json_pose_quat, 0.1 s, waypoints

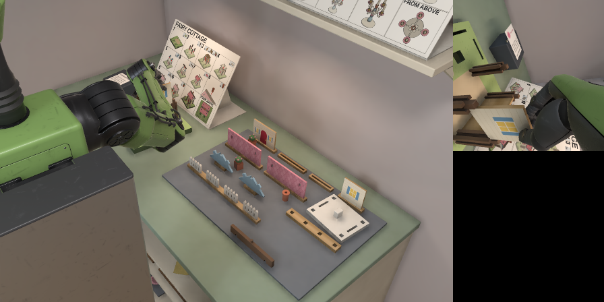R 609 -570 1009, 1 -67 -74, 100 -4 5, 1, tips 15 37 124, 24 53 126, 7 53 125, -10 43 56. Base. Camera -626 66 1859, 61 -46 -64, -59 -80 1
{"arm": {"position": [0.609, -0.570, 1.009], "rotation": [0.267, 0.680, 0.639, -0.241], "gripper": 0.001, "thumb": [0.015, 0.037, 0.124], "index": [0.024, 0.053, 0.126], "middle": [0.007, 0.053, 0.125], "ring": [-0.010, 0.043, 0.056]}, "base": [0.000, 0.000, 0.000]}

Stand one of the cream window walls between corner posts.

{"arm": {"position": [0.609, -0.570, 0.975], "gripper": 0.000, "thumb": [0.017, 0.052, 0.119], "index": [0.022, 0.045, 0.122], "middle": [0.006, 0.046, 0.121], "ring": [-0.010, 0.042, 0.056]}, "base": [0.000, 0.000, 0.001]}
